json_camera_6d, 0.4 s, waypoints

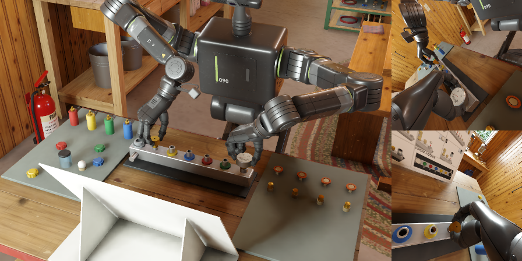R -121 27 1420, 0 83 55, -81 33 -49, 19, tips 13 30 124, 24 62 125, 6 64 125, -10 43 56, -22 42 51. L 138 77 1325, -1 83 55, 78 35 -52, 40, tips 15 -20 124, 25 -74 125, 6 -75 126, -10 -43 56, -22 -42 51. Base. Camera 896, 0 -83 -56
{"right": {"position": [-0.121, 0.027, 1.420], "rotation": [0.587, 0.445, -0.676, -0.810, 0.325, -0.488], "gripper": 0.019, "thumb": [0.013, 0.030, 0.124], "index": [0.024, 0.062, 0.125], "middle": [0.006, 0.064, 0.125], "ring": [-0.010, 0.043, 0.056], "little": [-0.022, 0.042, 0.051]}, "left": {"position": [0.138, 0.077, 1.325], "rotation": [0.630, -0.425, 0.650, 0.777, 0.351, -0.523], "gripper": 0.040, "thumb": [0.015, -0.020, 0.124], "index": [0.025, -0.074, 0.125], "middle": [0.006, -0.075, 0.126], "ring": [-0.010, -0.043, 0.056], "little": [-0.022, -0.042, 0.051]}, "base": [0.000, 0.000, 0.000]}

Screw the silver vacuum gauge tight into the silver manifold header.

{"right": {"position": [-0.122, 0.028, 1.419], "rotation": [0.245, 0.535, -0.809, -0.970, 0.134, -0.205], "gripper": 0.004, "thumb": [0.016, 0.053, 0.116], "index": [0.022, 0.054, 0.122], "middle": [0.006, 0.054, 0.121], "ring": [-0.010, 0.043, 0.056], "little": [-0.022, 0.042, 0.051]}, "left": {"position": [0.137, 0.077, 1.325], "rotation": [0.872, -0.268, 0.409, 0.489, 0.486, -0.725], "gripper": 0.025, "thumb": [0.014, -0.043, 0.118], "index": [0.023, -0.063, 0.123], "middle": [0.006, -0.062, 0.121], "ring": [-0.011, -0.042, 0.056], "little": [-0.021, -0.042, 0.051]}, "base": [0.000, 0.000, 0.000]}
